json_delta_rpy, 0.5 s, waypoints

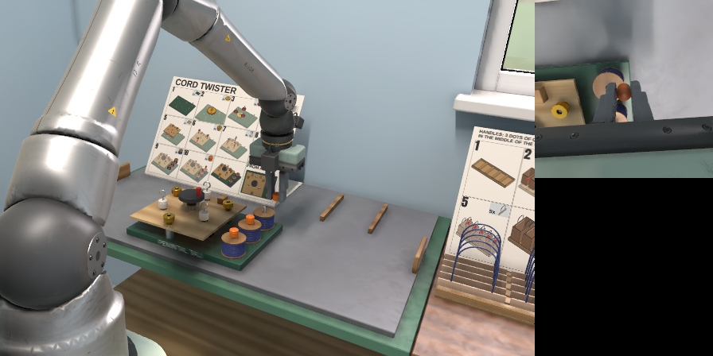R 628 3 111, 11 -1 -99, 0 -100 1, 17. Base. Camera -250 -387 539, 84 40 -38, 44 -89 5

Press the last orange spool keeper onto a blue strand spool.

{"arm": {"position": {"x": -8.3, "y": 24.8, "z": -10.1}, "rotation": {"roll": -0.1, "pitch": 0.0, "yaw": -0.1}, "grip": 0.00}, "base": {"forward": -0.1, "left": 0.0, "turn_left": 0.0}}
